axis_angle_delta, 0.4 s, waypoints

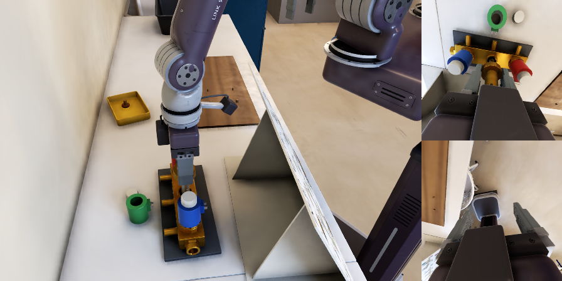R 453 -145 217, 0 0 -100, 0 -100 0, 94. L 157 560 118, 0 0 -100, 87 -50 1, 44. Base. Camera -236 828 571, 59 -51 -63, -64 -77 2

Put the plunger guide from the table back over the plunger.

right position: 0.0 0.0 0.0
left position: 0.0 -0.1 -1.0; rotation: 0.37 -0.42 0.83 0.4; gripper: 3.4
base: 0.0 0.0 0.0
